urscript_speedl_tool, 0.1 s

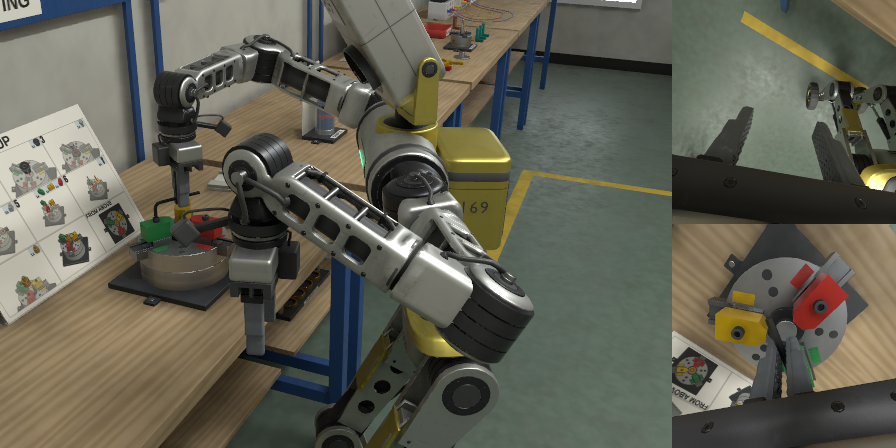R -276 564 1294, -1 100 1, 54 2 -84, 7. L -79 503 770, 0 100 0, 10 0 100, 62. Base. Camera 725, 1 43 90, 100 -2 0

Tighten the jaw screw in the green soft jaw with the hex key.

speedl(in_tool([0.002, -0.041, 0.000, -0.01, 0.00, -0.48]), a=5) # right
rq_move(255) # right
speedl(in_tool([0.000, 0.000, 0.000, 0.00, 0.00, 0.00]), a=5) # left
rq_move(112) # left
set_base([0.000, 0.000, 0.00])
